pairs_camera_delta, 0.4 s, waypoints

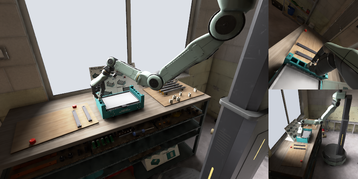R -254 48 1023, 1 90 45, -95 15 -29, 0, tips 19 46 148, 21 71 150, 8 54 76, -13 51 67. Base. Camera 633, -1 -90 -44

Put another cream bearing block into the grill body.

position x=+0 y=+4 z=+3 rotation rx=+2.3 ry=+0.7 rz=-2.9 grip=+1 thumb thumb_x=+1 thumb_y=+6 thumb_z=-2 index index_x=+1 index_y=-7 index_z=-2 middle middle_x=+0 middle_y=-1 middle_z=+1 ring ring_x=+0 ring_y=+0 ring_z=+0 | base forward=+0 left=+0 turn_left=+0.0
